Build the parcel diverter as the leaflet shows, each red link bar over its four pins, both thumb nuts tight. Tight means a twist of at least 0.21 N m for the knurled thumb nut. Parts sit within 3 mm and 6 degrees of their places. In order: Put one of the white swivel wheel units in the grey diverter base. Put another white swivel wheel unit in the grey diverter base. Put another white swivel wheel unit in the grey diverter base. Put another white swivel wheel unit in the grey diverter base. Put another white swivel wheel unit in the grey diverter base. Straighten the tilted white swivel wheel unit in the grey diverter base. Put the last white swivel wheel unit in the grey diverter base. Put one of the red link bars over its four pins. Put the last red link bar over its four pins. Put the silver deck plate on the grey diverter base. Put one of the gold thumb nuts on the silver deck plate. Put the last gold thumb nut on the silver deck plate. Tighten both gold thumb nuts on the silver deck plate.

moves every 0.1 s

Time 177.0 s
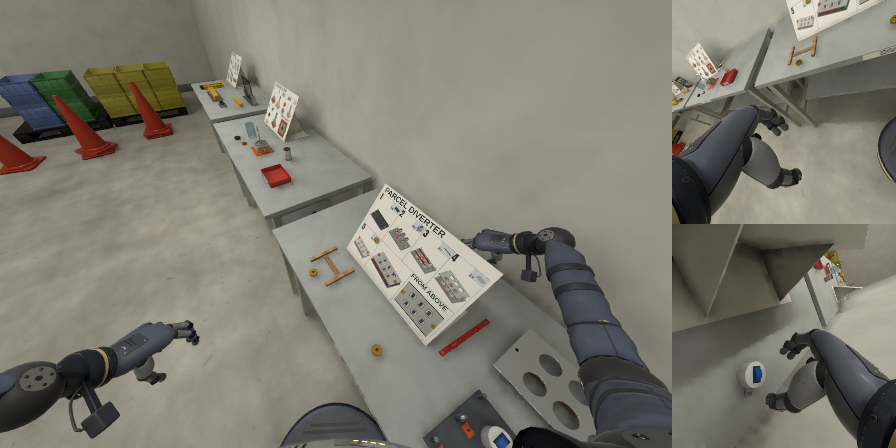C546 R623654364517595527417499556064t515507624i523586625m506586625r490540566l478539559e614607265 L416637285500600500459500409063t515492624i524414625m506415625r490460566l478461559e370520243

R502520501
R501510500
hold
hold
hold
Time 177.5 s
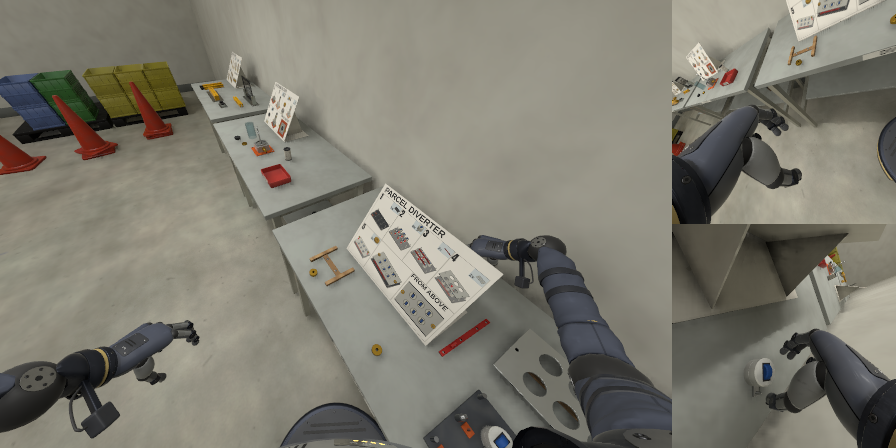C546 R623660364518595527417500556064t515507624i523586625m506586625r490540566l478539559e612608266 L416637285500600500459500409063t515492624i524414625m506415625r490460566l478461559e370520243

R499506501
R497513501
R497517501
R499518501
R499516500
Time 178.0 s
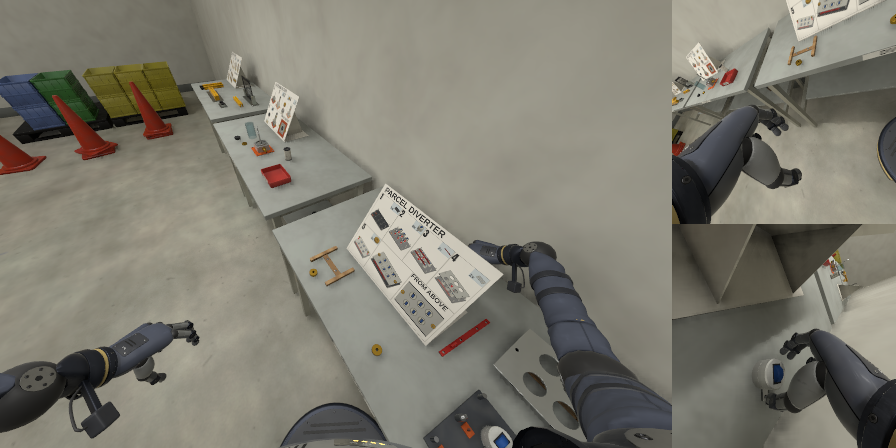C546 R622667365518595527417500556064t515507624i523586625m506586625r490540566l478539559e610609268 L416637285500600500459500409063t515492624i524414625m506415625r490460566l478461559e370520243

R499513499t500505500i500495500m500496500
Rt500506500i500494500m500495500
R500502500m500495500
Rt500505500i500495500m500495500
Rt500504500i500495500m500495500
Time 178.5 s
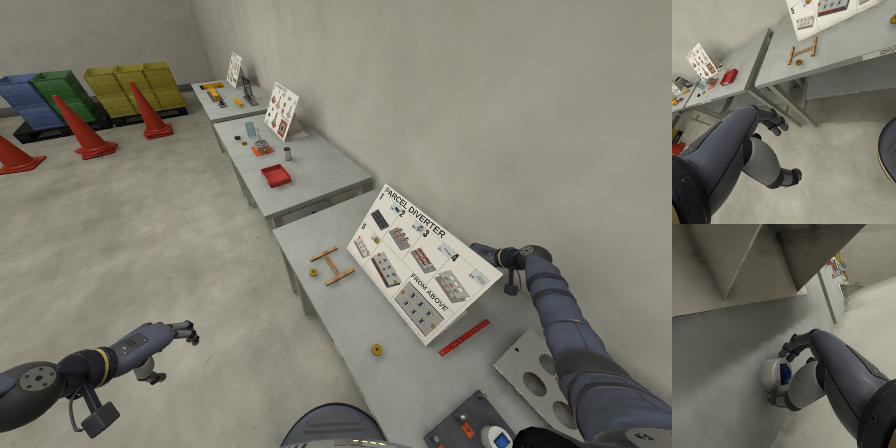C546 R622670364518595527417500556052t515513624i523580625m506580625r490540566l478539559e609610269 L416637285500600500459500409063t515492624i524414625m506415625r490460566l478461559e370520243

Rt500504500i500495500m500495500
Rt500504500i500495500m500495500
Rt500499500i500501500m500495500
Rt500504500i500499500m500498500
Rt501514498i500494499m500495498r500501498l501500498
R500498500t501524495i499489498m500491497r500500497
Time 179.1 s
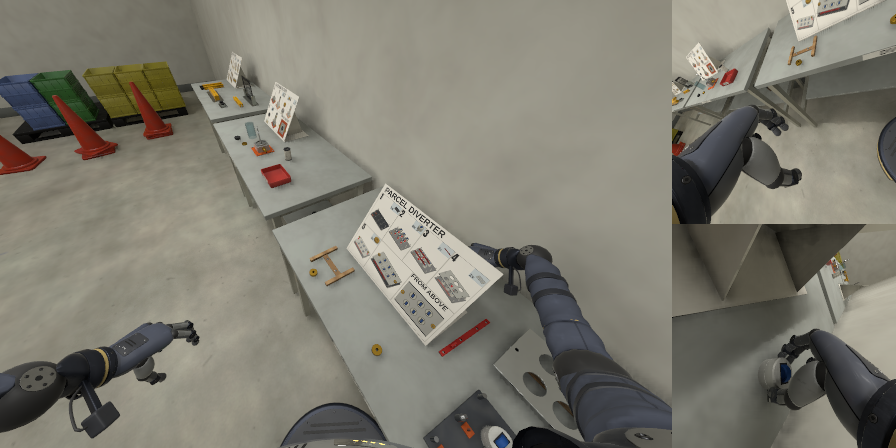C546 R622670364518595527417500556043t516517624i524575625m506575625r490540565l479539558e609610269 L416637285500600500459500409063t515492624i524414625m506415625r490460566l478461559e370520243

R500489500t501525494i499489498m500489496r500500497l501501497
R500478500t501525495i499487498m500487497r500500497
R500466499r500500497l501500498
R497456498499501500500i498487498r500500497l500500498
R493447494499502501500t502525494m499487496r500500497l500500498
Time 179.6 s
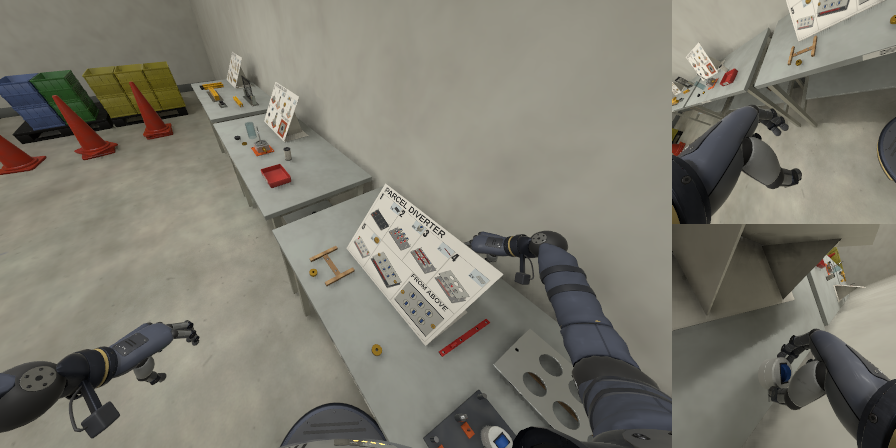C546 R621656364518595527417500556042t515517624i524575625m507575626r490540561l479540555e613607265 L416637285500600500459500409063t515492624i524414625m506415625r490460566l478461559e370520243

R489443490498503502500
R486442486498504503500r500501497l500501498
R484442483498505504500
R483442482497506505500
R483442483497506505500r500501499l500501499e510488499
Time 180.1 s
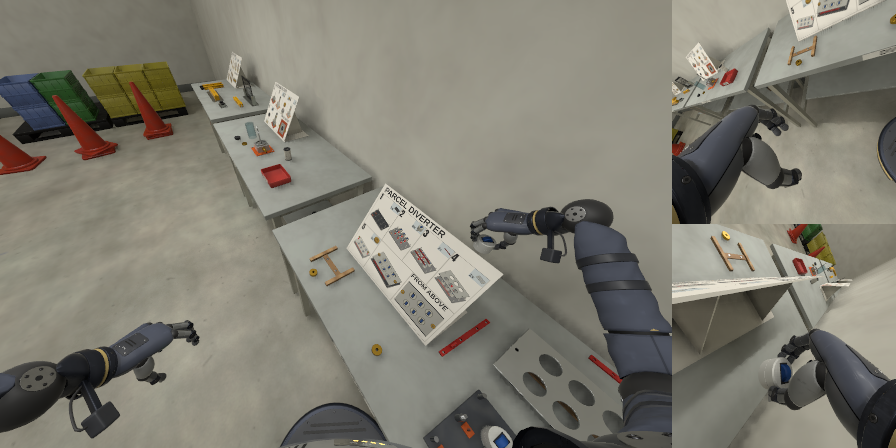C546 R613624356515596522422498563042t515517624i524575625m506575625r490541557l479541552e622601259 L416637285500600500459500409063t515492624i524414625m506415625r490460566l478461559e370520243

R483442484497505504500e508487503
R483443483496505504500
R481448480496507504500r499501499l500500499
R477457477496508505500
R474472475496508505500
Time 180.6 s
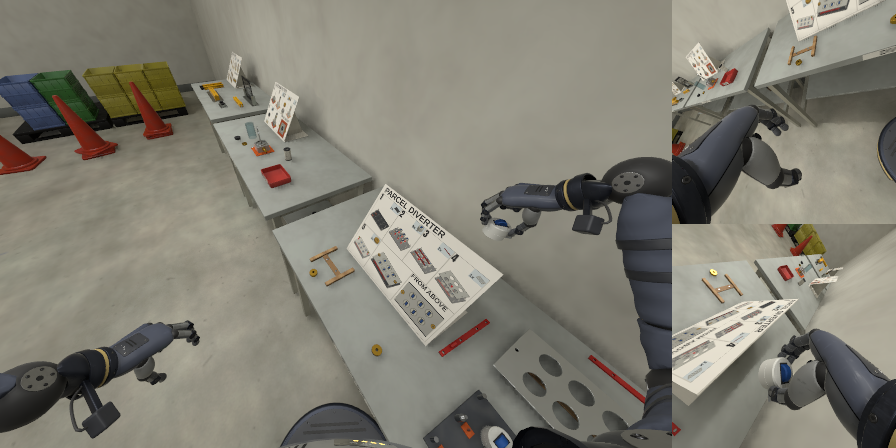C546 R601594344509599514432496573042t515518624i524575625m506575625r490542556l478541551e626594260 L416637285500600500459500409063t515492624i524414625m506415625r490460566l478461559e370520243

R472486475495508505500
R472495476495508505500
R473498477495508505500
R474499477495508504500
R475500478495508504500e496507499
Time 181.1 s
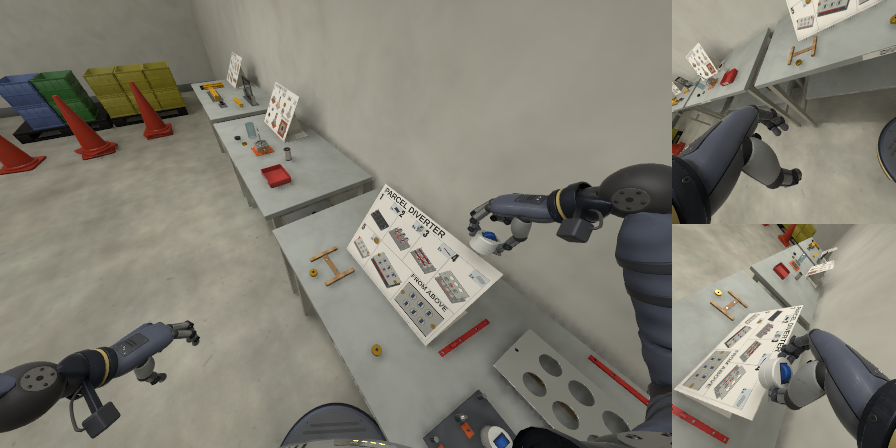C546 R586592330503600504445498583042t515518624i524575625m506575625r490542556l478541551e626596257 L416637285500600500459500409063t515492624i524414625m506415625r490460566l478461559e370520243

R480500481496507503500e497505500
R485500486497505502500e503497497
R492500493498502501500e505494497
hold
hold
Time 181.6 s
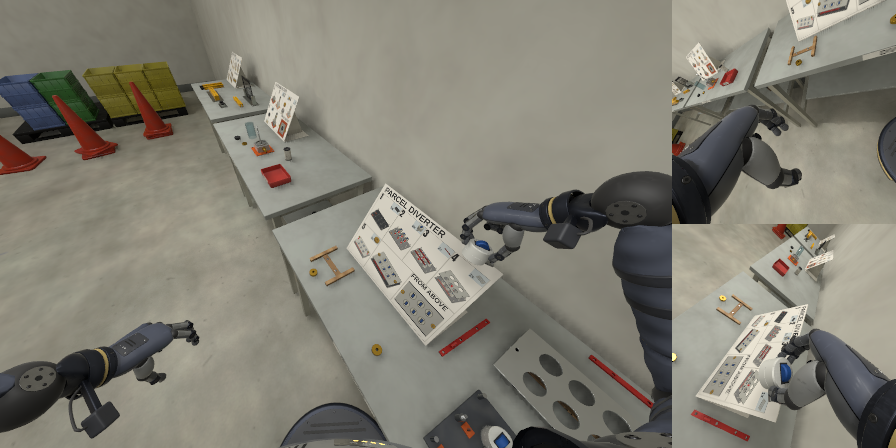C546 R580592325500600500450500587042t515518624i524575625m506575625r490542556l478541551e626596256 L416637285500600500459500409063t515492624i524414625m506415625r490460566l478461559e370520243

hold
R501499499
B500500494
B500500484
R500500500 B500500471
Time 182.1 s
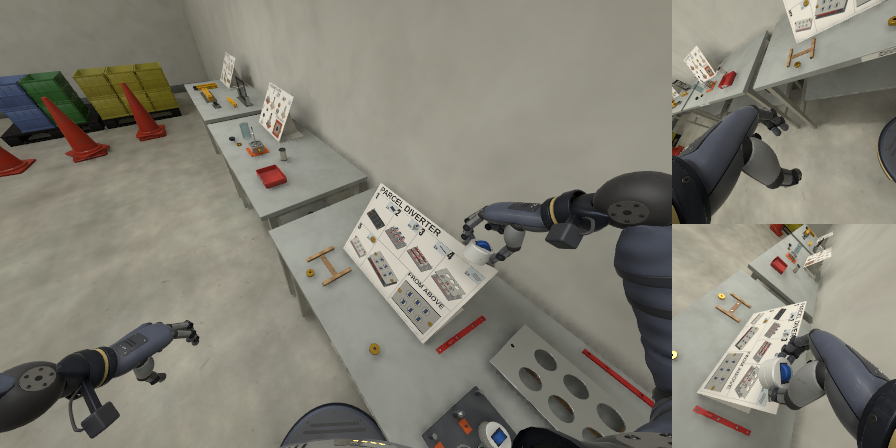C546 R581592325500600500450500587042t515518624i524575625m506575625r490542556l478541551e626596257 L416637285500600500459500409063t515492624i524414625m506415625r490460566l478461559e370520241

R501500500 B500500460
R502500500 L502500501 B500500450
B500500441
B500500434
R501500499500501500500 B500500429
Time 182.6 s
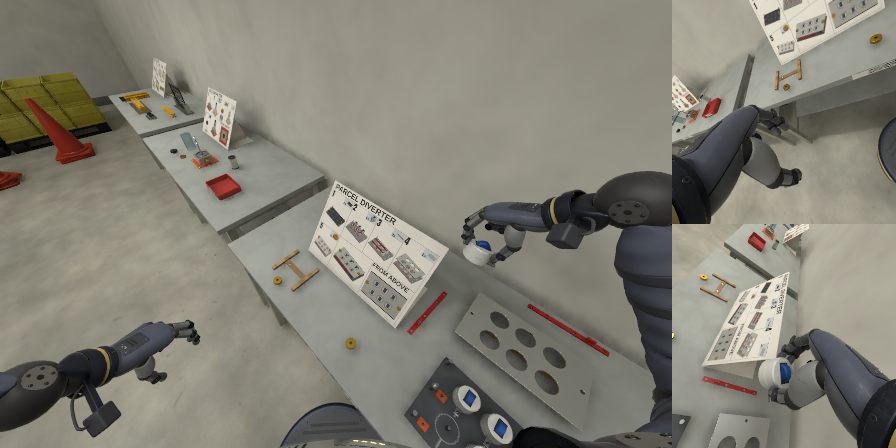C546 R581592325500600500450500587042t515518624i524575625m505575625r490542556l478541551e625596259 L416637286500600500459500409063t515492624i524414625m506415625r490460566l478461559e370520239

B500500426
L500499500 B500500424
Rt501525494m501488496r500501500 B500500424
L500500500 B500500427
B500500431
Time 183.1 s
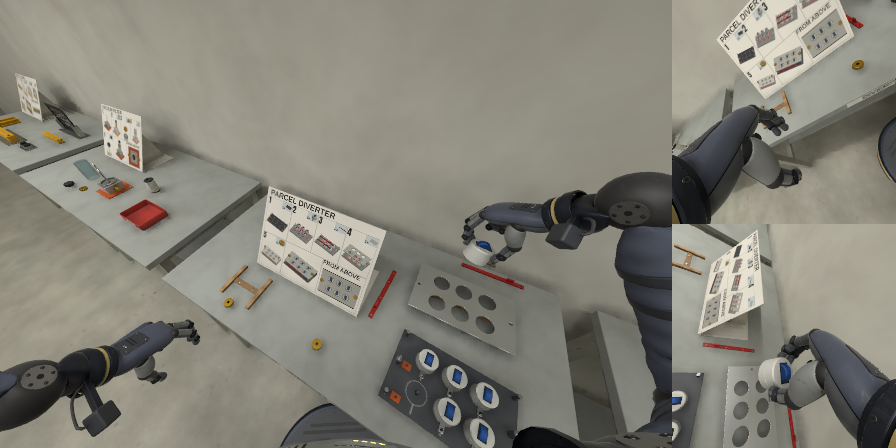C546 R581592325500600500451500587042t515518624i524575625m506575625r490543556l478541551e625596258 L416637286500600500459500409063t515492624i524414625m506415625r490460566l478461559e370520239

B500500437
B500500444
R499499500 B500500454
B500500464
L499500499 B500500475
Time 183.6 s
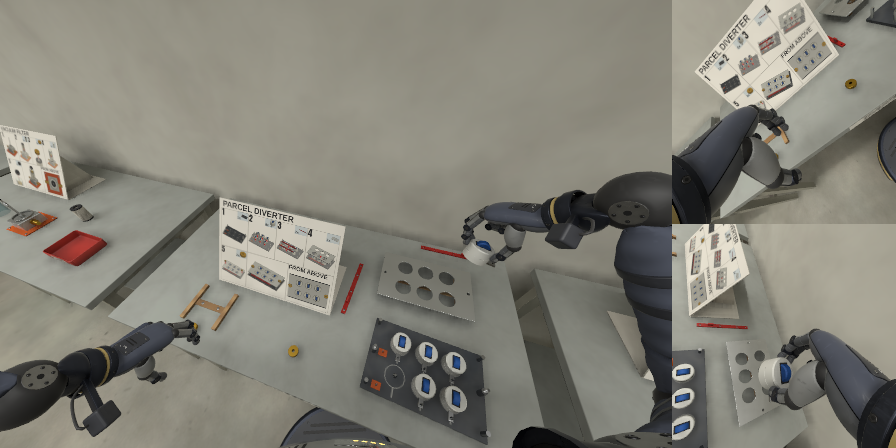C546 R581592325500600500451500587042t515518624i524575625m506575625r490543556l478541551e626596255 L416637286500600500459500409063t515492624i524414625m506415625r490460566l478461559e370520243

R499499500 B500500487
R498499500500499500500 L499500499
hold
hold
hold
hold
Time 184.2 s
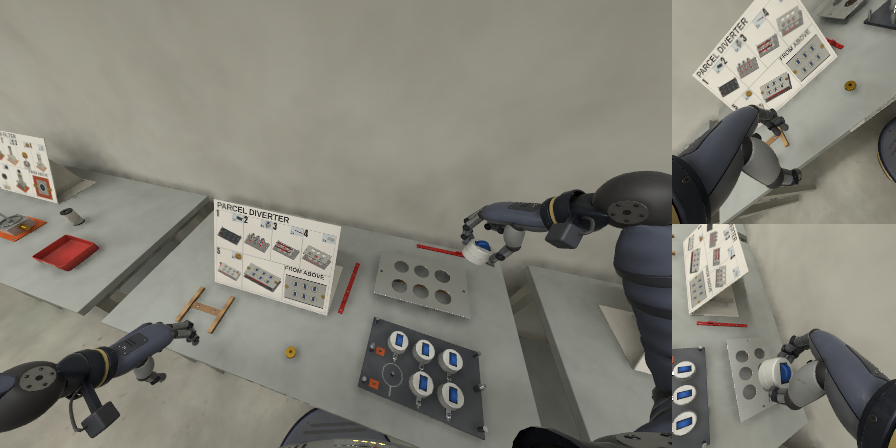C546 R580592325500600500450500587042t515518624i524575625m506575625r490543556l478541551e626596256 L416637285500600500459500409063t515492624i524414625m506415625r490460566l478461559e370520243

R496507495497503499500
R490515489494505497500
R484524482491508495500e509488493
R480530477488511494500e511483496
R476537473486513492500e507486506
